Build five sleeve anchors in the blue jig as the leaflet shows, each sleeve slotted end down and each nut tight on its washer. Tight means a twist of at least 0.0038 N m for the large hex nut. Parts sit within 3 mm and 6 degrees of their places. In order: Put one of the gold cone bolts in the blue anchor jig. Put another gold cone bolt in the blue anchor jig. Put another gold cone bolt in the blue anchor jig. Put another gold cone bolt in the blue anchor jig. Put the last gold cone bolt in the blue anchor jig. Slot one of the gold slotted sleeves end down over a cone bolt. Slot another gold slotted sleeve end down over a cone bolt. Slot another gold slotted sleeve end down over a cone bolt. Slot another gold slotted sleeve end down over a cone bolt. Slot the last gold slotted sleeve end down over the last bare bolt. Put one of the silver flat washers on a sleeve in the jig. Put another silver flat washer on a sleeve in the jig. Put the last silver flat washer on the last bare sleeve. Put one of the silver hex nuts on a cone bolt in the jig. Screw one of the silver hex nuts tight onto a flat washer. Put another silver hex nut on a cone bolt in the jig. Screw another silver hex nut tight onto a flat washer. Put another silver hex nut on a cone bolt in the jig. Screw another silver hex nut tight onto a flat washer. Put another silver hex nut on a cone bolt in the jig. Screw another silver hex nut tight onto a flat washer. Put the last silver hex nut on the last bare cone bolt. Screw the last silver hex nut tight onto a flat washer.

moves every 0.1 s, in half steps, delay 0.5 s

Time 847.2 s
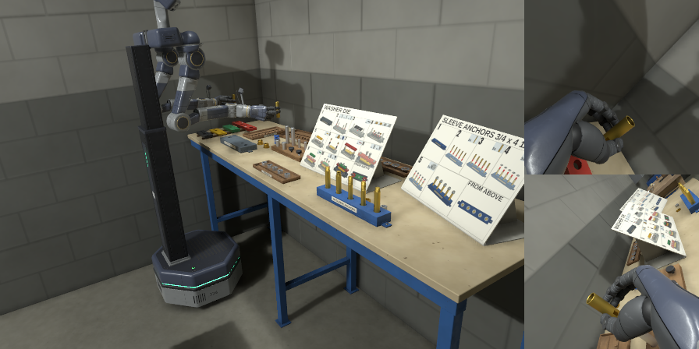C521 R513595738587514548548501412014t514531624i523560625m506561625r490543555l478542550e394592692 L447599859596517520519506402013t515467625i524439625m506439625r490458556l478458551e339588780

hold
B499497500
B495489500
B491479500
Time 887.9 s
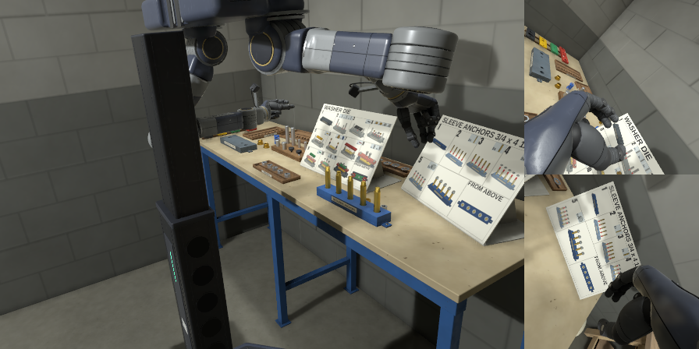C521 R595571479522593472578500562034t515522624i523572626m507572626r490540566l479539559e558515399 L521569617593509535535503406034t515478624i524428626m507429626r490460566l479461559e423570527

Re506462509
Re510442516
Re511436520
Re509436522
Re504454518
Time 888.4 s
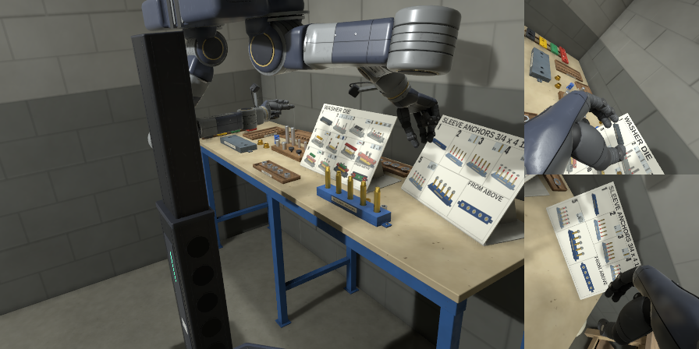C521 R595571479522593472578500562034t515522624i523572626m507572626r490540566l479539559e559508399 L521569617593509535535503406034t515478624i524428626m507429626r490460566l479461559e423571527

hold
hold
hold
hold
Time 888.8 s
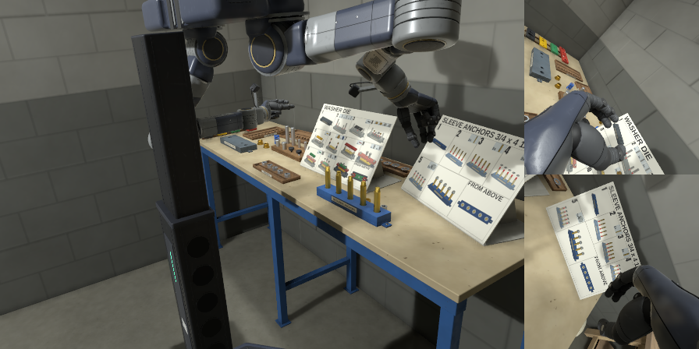C521 R595571479522593472578500562034t515522624i523572626m507572626r490540566l479539559e561497402 L521569617593509535535503406034t515478624i524428626m507429626r490460566l479461559e423571527

hold
L498500500
L503496497502502500500
L516486490506508501500
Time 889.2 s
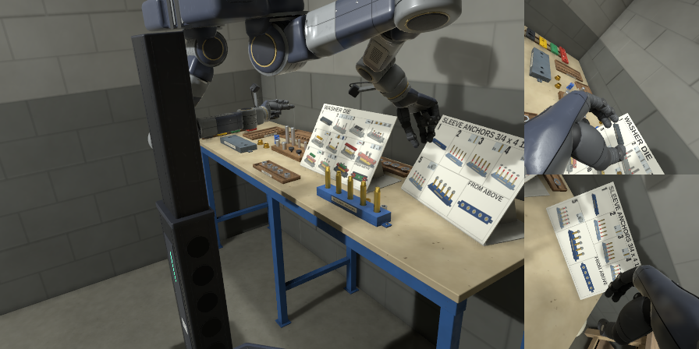C521 R595571479522593472578500562034t515522624i523572626m507572626r490540566l479539559e562491404 L521569617593509535535503406034t515478624i524428626m507429626r490460566l479461559e423571527

L531476483511514502500e515508501
L544466475517520504500
L555458464524528507500e526514504
L563452454529532508500e531516503
L568452447533536511500e535518508
L569454437541538515500e538520512
